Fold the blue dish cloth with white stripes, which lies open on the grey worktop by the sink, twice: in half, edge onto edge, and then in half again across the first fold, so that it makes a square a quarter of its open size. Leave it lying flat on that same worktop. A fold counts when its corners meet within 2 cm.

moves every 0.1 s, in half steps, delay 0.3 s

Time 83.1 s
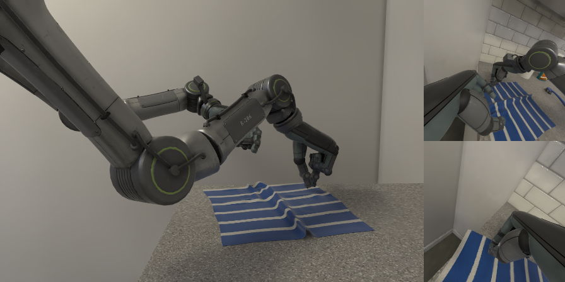C512 R555569457499599512599500510000t517548648i521560649m508552578r488550569l475549563e473540385 L516552473500562422400500500030t518478648i518411649m507448588r488452579l475454571e411525487

R418492462513496503500t501499500i500501500l500500502
R425502466t500496500i499504500r500500501l500500501
R433514472509498502500t500499500i500501500
R450526484t500496500i499504500
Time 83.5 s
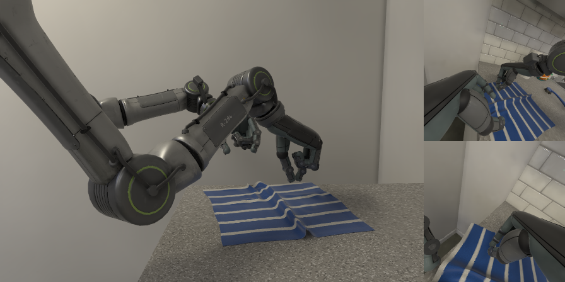C512 R543566452498598518599500511000t518546648i519565650m508552588r488548578l475547570e464546380 L516552473500562421400500500030t518478648i518411649m507448588r488452579l475454571e411525487

R466534490t500494500i499507500
R482536496t500490500i499510500
R491532498t500489500i499511500
R496522499t500490500i499510500
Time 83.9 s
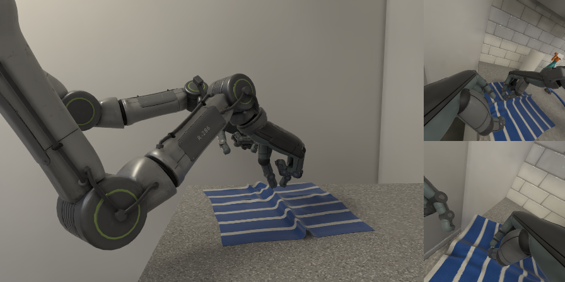C512 R535569448498598522599500512001t518542648i519569649m508552588r488548578l475547571e455551376 L516552473500562421400500500030t518478648i518411649m507448588r488452579l475454571e411525487

hold
Ri500503500
hold
hold
